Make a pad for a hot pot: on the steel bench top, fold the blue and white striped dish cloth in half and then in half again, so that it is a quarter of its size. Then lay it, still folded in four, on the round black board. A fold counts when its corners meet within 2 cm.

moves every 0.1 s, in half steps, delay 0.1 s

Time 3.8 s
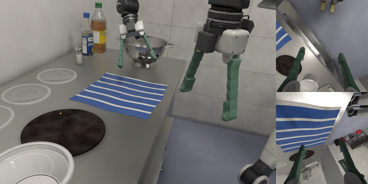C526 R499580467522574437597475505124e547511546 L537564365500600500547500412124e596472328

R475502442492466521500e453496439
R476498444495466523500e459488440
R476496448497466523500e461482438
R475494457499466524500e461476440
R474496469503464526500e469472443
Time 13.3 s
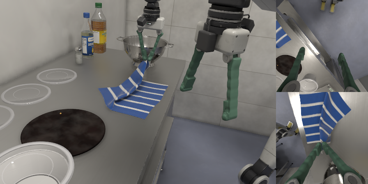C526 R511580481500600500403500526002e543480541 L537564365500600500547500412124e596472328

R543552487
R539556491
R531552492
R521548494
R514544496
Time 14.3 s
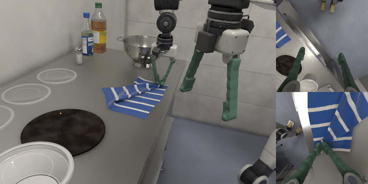C526 R525604477500600500403500526002e540490538 L537564365500600500547500412124e596473328

hold
hold
hold
hold
hold
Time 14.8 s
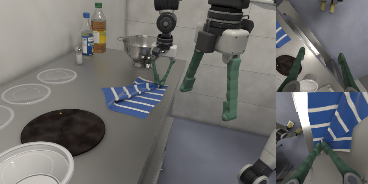C526 R525604477500600500403500526002e540490538 L537564365500600500547500412124e596473328

hold
hold
hold
R502502500500500500540
R506504501500500500540
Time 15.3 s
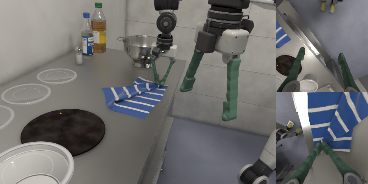C526 R525604477500600500403500526002e540490538 L537564365500600500547500412124e596473328

R520506502500500500540
R534506502500500500540
R546502501500500500535
R552498498
R548484495
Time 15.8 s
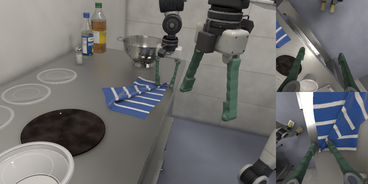C526 R531605477500600500403500526050e541492540 L537564365500600500547500412124e596473328

R536470494
R495456491500510500500
R454448489500520500500e497470492
R422450487500528498500
R404458487502534498500
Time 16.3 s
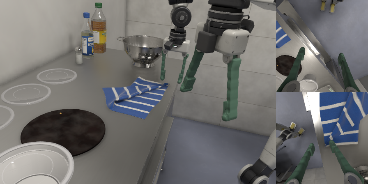C526 R534596475499600500406500533056e541488540 L537564365500600500547500412124e596472328

R398472487502542500500
R393480484500546502500
R393488484500548500500e472484453
R392490486500548500500
R392490486500548502500
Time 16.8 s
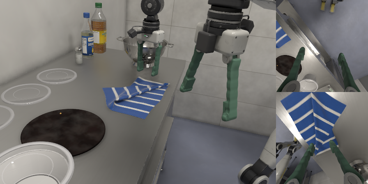C526 R507588472501600500425501566056e536483531 L537564365500600500547500412124e596472328

R394492486500548502500
R400494485502546502500
R408494488502542502500
R430494490500532504500
R453496493500522504500
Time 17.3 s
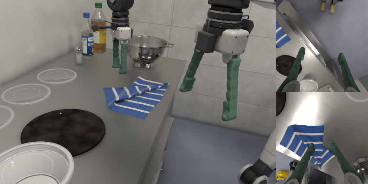C526 R479586468502600500460501592056e528484514 L537564365500600500547500412124e596472328

R478498499500512502500
R492500499
hold
R500500500
R500502500500500502484
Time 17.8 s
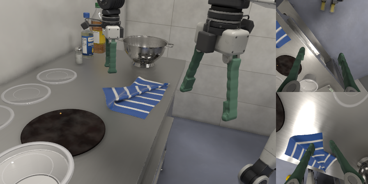C526 R473586467501600500470500595056e526484509 L537564365500600500547500412124e596472328

R500520500
R502542500e495514494
R500560498500502500500
R500568496
R500560498500502500500
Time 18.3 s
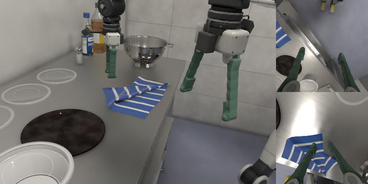C526 R473593467500600500471500596040e526487508 L537564365500600500547500412124e596472328

R500546500
R500534500
R500528500
hold
R500504500
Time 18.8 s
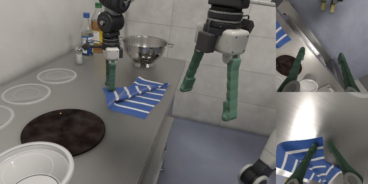C526 R473606466500600500472500596040e525494505 L537564365500600500547500412124e596472328

hold
hold
R506504485500500500460
R509506473
R507506477
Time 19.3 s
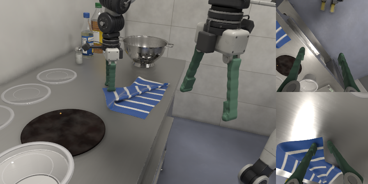C526 R473606465500600499472501596040e525495505 L537564365500600500547500412124e596472328

R505506487
hold
hold
hold
hold
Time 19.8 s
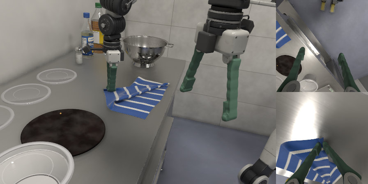C526 R474606462500600500472500596007e524495503 L537564365500600500547500412124e596472328

hold
R504482496500496500500
R507460487500490500500
R513440474500478500500
R520432460502464500500
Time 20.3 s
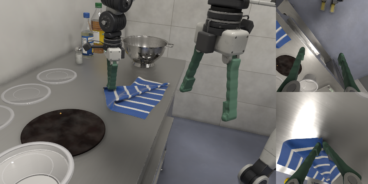C526 R475602461500600500468500595007e525493504 L537564365500600500547500412124e596472328

R526434449502456500500
R530442444502458498500e499454470
R530456442500460498500
R529468440500462498500
R533480440500464498500
